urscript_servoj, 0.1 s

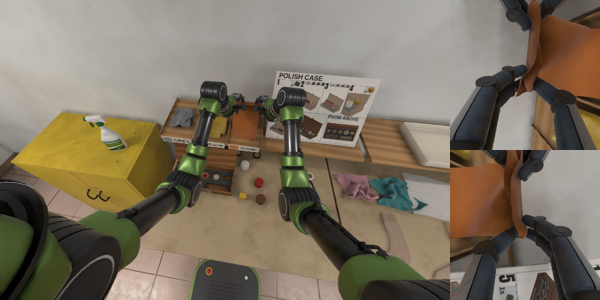R joints -9 36 88 14 -99 -5, 788 -51 1274, 83 39 -40, 44 0 90, 0, tips 0 -10 148, 12 4 148, -12 6 149. L joints -10 36 87 14 -98 -4, 788 39 1273, 83 -39 -40, -44 0 -90, 0, tips 0 8 147, 12 -5 148, -12 -4 148. Torso joints 814. Base. Camera 110 11 1811, 59 9 -81, 14 -99 0
servoj([-0.1494, 0.6201, 1.5324, 0.2480, -1.7269, -0.0813]) # right
rq_move(255) # right
set_thumb([0.000, -0.010, 0.148]) # right
set_index([0.012, 0.004, 0.148]) # right
set_middle([-0.012, 0.006, 0.149]) # right
servoj([-0.1701, 0.6231, 1.5231, 0.2396, -1.7171, -0.0675]) # left
rq_move(255) # left
set_thumb([0.000, 0.008, 0.147]) # left
set_index([0.012, -0.005, 0.148]) # left
set_middle([-0.012, -0.004, 0.148]) # left
set_torso([0.814])
set_base([0.000, 0.000, 0.0000])

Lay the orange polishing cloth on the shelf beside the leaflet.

servoj([-0.1522, 0.6157, 1.5134, 0.2440, -1.7330, -0.0695]) # right
set_thumb([0.000, 0.001, 0.143]) # right
set_index([0.012, -0.004, 0.145]) # right
set_middle([-0.012, -0.003, 0.145]) # right
servoj([-0.1699, 0.6182, 1.5072, 0.2357, -1.7238, -0.0581]) # left
set_thumb([0.000, -0.006, 0.141]) # left
set_index([0.012, 0.005, 0.143]) # left
set_middle([-0.012, 0.006, 0.143]) # left
